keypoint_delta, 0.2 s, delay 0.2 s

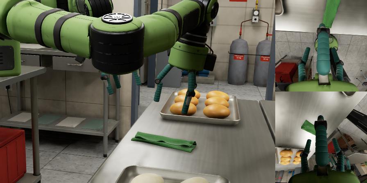R 98 217 836, -18 98 4, -65 -9 -75, 81. L -36 215 999, 31 95 -7, 29 -16 -94, 82. Camera 353, 1 22 98, 100 -3 0

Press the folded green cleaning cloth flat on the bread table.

R499498498498500499498498499 L499497503499501501499500501
